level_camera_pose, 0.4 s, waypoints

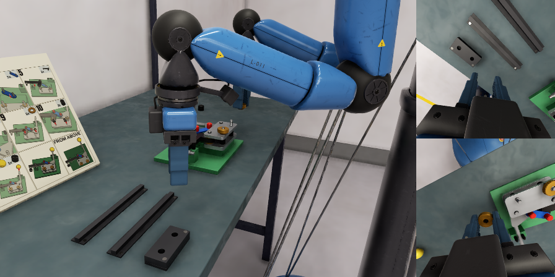R 105 259 937, 0 100 1, -58 0 -81, 28. L -45 264 499, -1 100 0, -17 0 99, 32. Base. Camera 379, 1 37 93, 100 -3 0
R526565484500600501442500419028 L489566375499600500483500599032 B500500500

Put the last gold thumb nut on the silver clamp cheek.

R522565475500600500461500408023
